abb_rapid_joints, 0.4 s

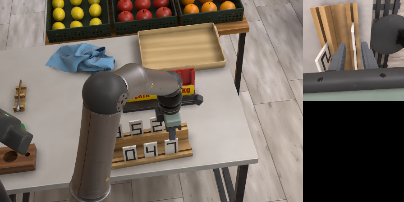R joints 52 14 12 121 -4 45 51, 348 -268 130, 0 0 -100, -100 -3 0, 28. Torso joints 469. Camera -630 -139 1356, 68 -5 -74, -13 -99 -6
MoveAbsJ [51.8,13.7,11.9,121.2,-3.9,45.3,50.7], vmax, fine, tool0;
g_MoveTo 27.9;
Set_torso [468.7];

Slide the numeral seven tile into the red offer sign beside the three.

MoveAbsJ [51.7,17.5,12.0,123.2,-5.5,39.6,52.0], vmax, fine, tool0;
